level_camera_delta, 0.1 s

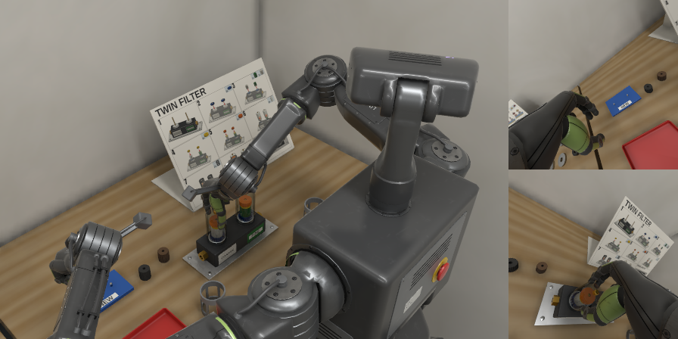R -86 910 963, -1 100 0, -41 0 91, 42, tips 15 17 125, 24 75 126, 6 74 126, -10 41 58, -21 41 53. L -312 839 696, 0 100 0, 72 0 -69, 35, tips 15 -22 124, 24 -72 125, 7 -72 126, -10 -40 66, -21 -39 60. Base. Camera 1862, 0 62 78, 100 -1 0

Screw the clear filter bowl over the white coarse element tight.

R500501500500552500485t502512498i499494499m500493498r500501498l500501499 L500500500500500500501t500500500i500500500r500500500l500500499 B500500500
